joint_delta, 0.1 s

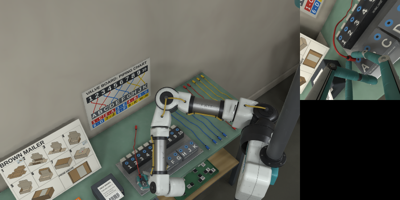R joints 94 1 -122 107 -129 97 142, 498 -25 87, 67 -36 -65, -59 28 -76, 38, tips 0 54 154, 12 3 200, -10 2 200. Torso joints 403. Base. Camera 153 752 1565, 23 -63 -74, -95 -32 -2

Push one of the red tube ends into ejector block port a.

R500500500500500500500485t500500500i492499497m508499497 B500500500
